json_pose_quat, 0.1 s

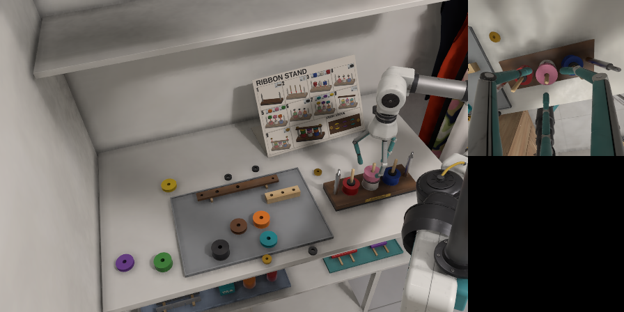R 244 -469 125, 0 0 -100, -100 3 0, 69, tips 0 -41 199, 35 21 199, -36 21 199. Base. Camera 167 563 1133, 36 -62 -70, -89 -45 -7
{"arm": {"position": [0.244, -0.469, 0.125], "rotation": [0.000, -0.698, 0.716, -0.001], "gripper": 0.069, "thumb": [0.000, -0.041, 0.199], "index": [0.035, 0.021, 0.199], "middle": [-0.036, 0.021, 0.199]}, "base": [0.000, 0.000, 0.000]}

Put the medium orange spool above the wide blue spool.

{"arm": {"position": [0.265, -0.446, 0.167], "rotation": [0.000, -0.680, 0.733, 0.000], "gripper": 0.070}}
